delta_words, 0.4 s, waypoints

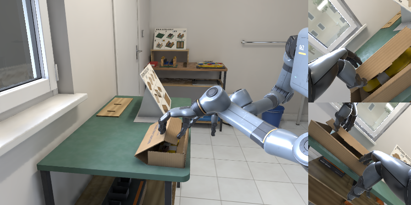R 210 437 1018, -35 93 6, -93 -35 8, 96, tips 17 -13 122, 29 104 124, 6 107 124, -18 107 121. L 66 385 867, -31 95 6, 91 32 -28, 46, tips 17 -15 124, 26 -78 125, 6 -78 125, -15 -79 121. Base. Camera 489, 0 29 96, 100 1 0

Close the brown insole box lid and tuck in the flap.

R right 2 down 20 away 2 tipright 5 close 9t500500500i499487503m500485502r500500500 L left 3 down 19 tipright 1 close 1t500500500i500500499m500500500r500499500 B500500500
